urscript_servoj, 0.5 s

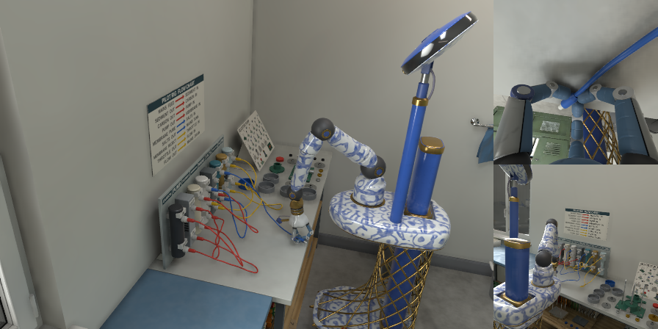R joints -32 47 -7 124 36 22 103, 337 163 -1, -20 5 -98, -37 -93 3, 9, tips 0 -17 131, 8 7 128, -8 8 129. Torso joints 593. Base. Camera 175 1807 1158, 23 -87 -43, -96 -27 2
servoj([-0.5518, 0.8207, -0.1306, 2.1609, 0.6198, 0.3911, 1.8050])
rq_move(238)
set_thumb([0.000, -0.017, 0.131])
set_index([0.008, 0.007, 0.128])
set_middle([-0.008, 0.008, 0.129])
set_torso([0.593])
set_base([0.000, 0.000, 0.0000])

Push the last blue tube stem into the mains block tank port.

servoj([-0.5737, 0.7752, -0.1566, 2.1750, 0.6044, 0.4292, 1.8238])
rq_move(255)
set_thumb([0.000, 0.003, 0.119])
set_index([-0.010, -0.006, 0.113])
set_middle([0.010, -0.006, 0.113])
set_base([0.000, 0.000, 0.0003])
